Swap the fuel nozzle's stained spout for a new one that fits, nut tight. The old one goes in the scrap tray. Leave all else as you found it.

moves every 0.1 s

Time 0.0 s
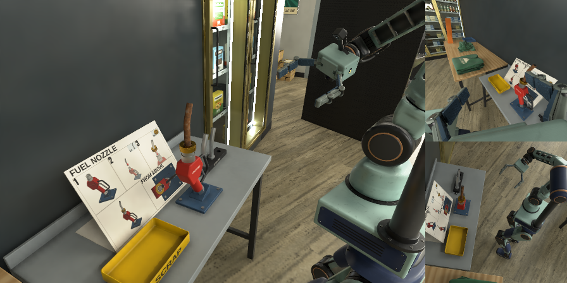C528 R558560435417537458446470579138e631495387

R500500500500500500497
R496502501500501499500
R489506502499504498491
R479513504497507496500
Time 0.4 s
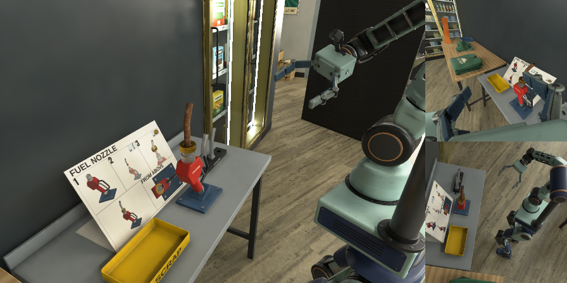C528 R555562435417539460449472581129e631495387

R469519506496509494491
R460525507495511489500
R452530507493513485492
R448533507492518483500
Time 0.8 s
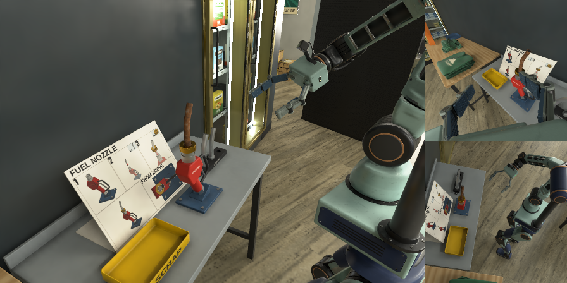C528 R536573438419550470459489591115e626493390

R448533507493522482496
R453530505496526483500
R458527505499529485500
R463524504501530489500
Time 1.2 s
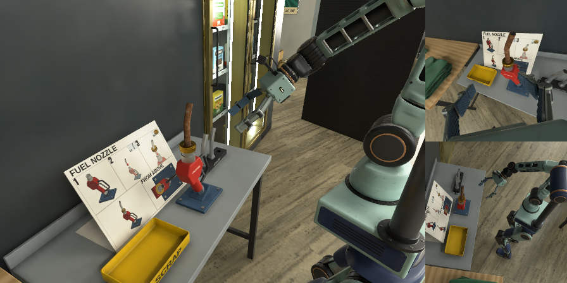C528 R516586440427569496495501600112e622492392

R467521504503529493500
R468519503504529497496
R465518503505530503500
R463520503506529508500
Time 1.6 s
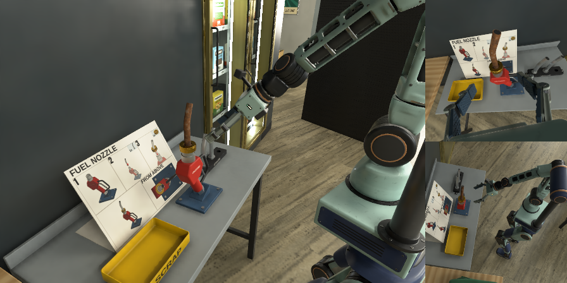C528 R501596442434569530538496593108e613491395

R466521501505523510500
R468514499504516512500
R477510498502509510500
R485507499500505507503
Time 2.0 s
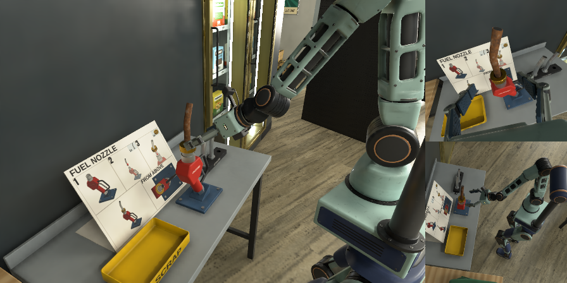C528 R490603442434559547557499582108e593493405

hold
R498501500500500501496
hold
hold
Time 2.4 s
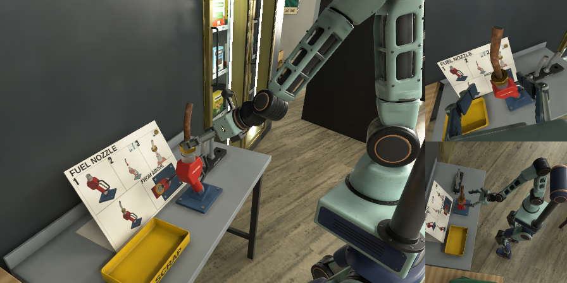C528 R489603442433558547558500581106e590494407

hold
hold
R497503503500500500493e495501499
R494507507500500500480
R491512509
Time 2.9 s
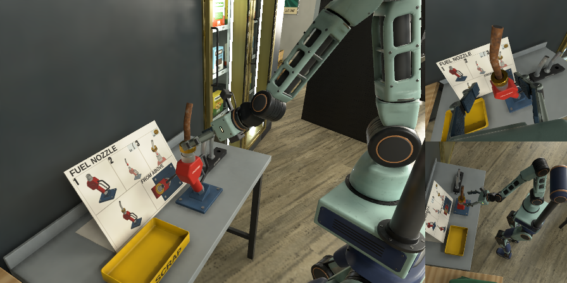C528 R487605443433558547558500582088e588495407

R491514512500500499486
R489514513
R489514512500500500488
R491511509
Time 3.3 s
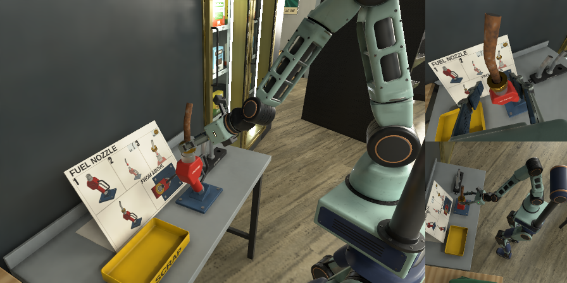C528 R483611449434558547558500581069e579498412

R494508506
R497504504
hold
hold
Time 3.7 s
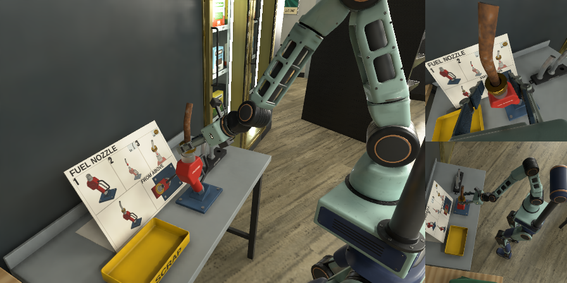C528 R481613451434558547558500581068e576499414

R500500499500500500472
R500500499
hold
hold
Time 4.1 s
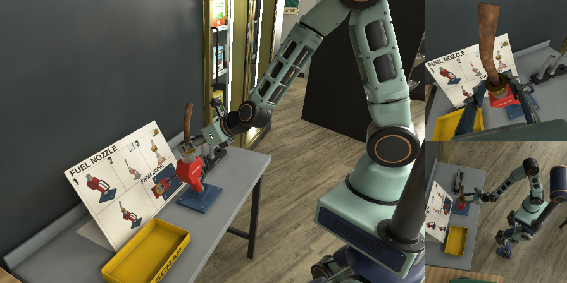C528 R481613450434558547558500581055e576499414

hold
hold
hold
hold
R500499500500495500500
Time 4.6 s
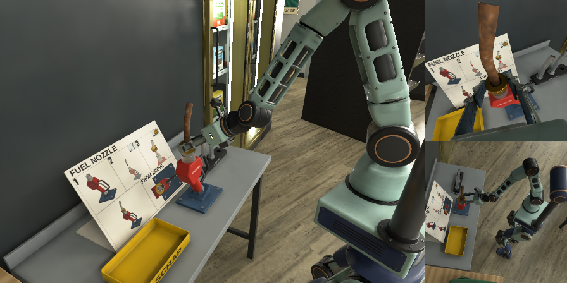C528 R481613450434558547558500582055e576499414

R500499500500490500500
R500499500500485500500
R499498500500481500500
R499499499500480500500
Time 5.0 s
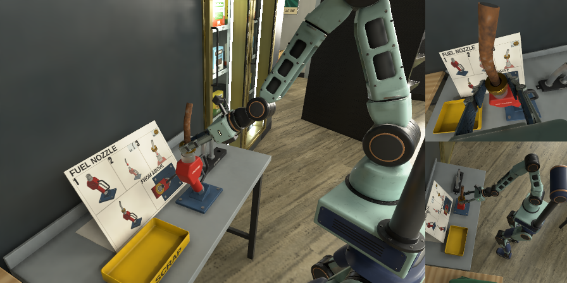C528 R482613451424558529535500594055e581499420

R499499499500482500500e517503529
R499500498500484500500
R499499497500485500500
R499499497500485500500
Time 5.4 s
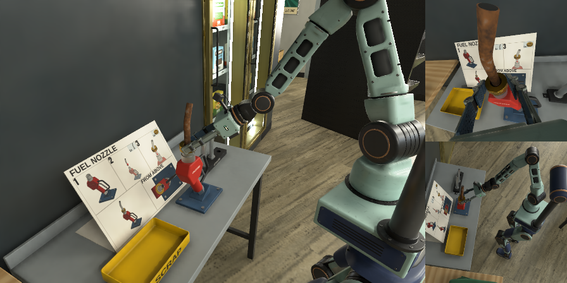C528 R482613452420559510512500599055e590501435

R499499496500485501500
R498499496500483501500
R498499495500482501500
R498498496500482501500
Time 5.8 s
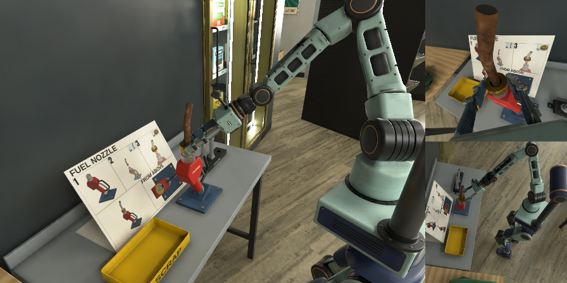C528 R482613453421560491488500599055e603513457

R498498496500482502500e542573567
R498497497499482503500e533581557
R497497498499479503500e521585546
R497497498500476502500e506576533
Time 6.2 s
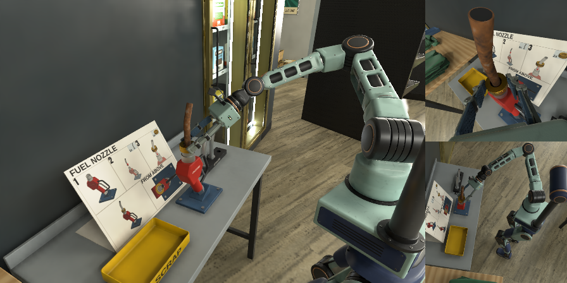C528 R482613453427560467459501591054e618546482

R497497499500474502500e490558521
R497497499500470503500
R497498499501464502500
R497498498500464502500
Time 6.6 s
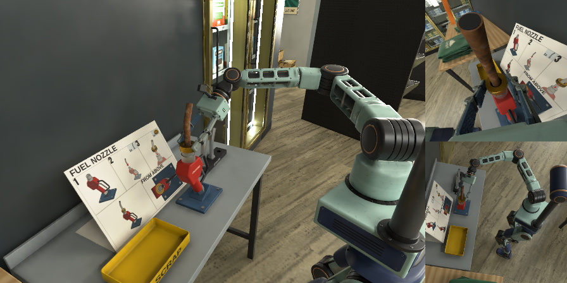C528 R481613454453560435420501560054e605569489

R497498497500468502500
R497499497499476502500
R498499496499484502500
R499499496500491501500
